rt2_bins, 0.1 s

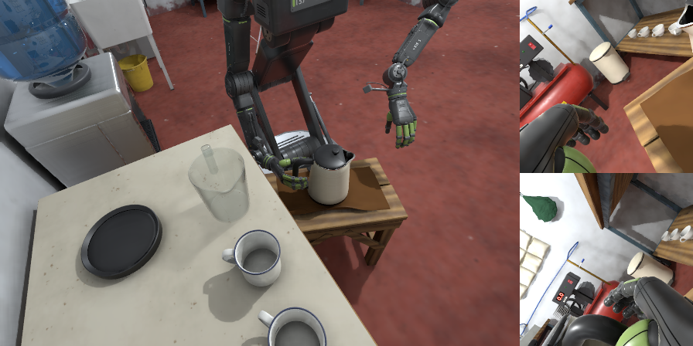R 357 -185 631, 55 82 16, 83 -56 -1, 80, tips 15 -1 124, 21 94 125, 4 94 125, -12 95 121, -28 96 107. L 399 171 642, 14 -4 -99, -93 33 -14, 80, tips 15 1 124, 21 -95 125, 4 -94 125, -13 -94 121, -27 -94 107. Camera 898 -523 1375, -62 20 -76, 43 90 -12

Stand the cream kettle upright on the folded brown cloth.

0 125 121 126 128 128 124 43 128 128 128 128 128 128 128 128 128 128 128 128 128 128 128 128 128 128 128 128 128 42 128 128 128 128 128 128 128 128 128 128 128 128 128 128 128
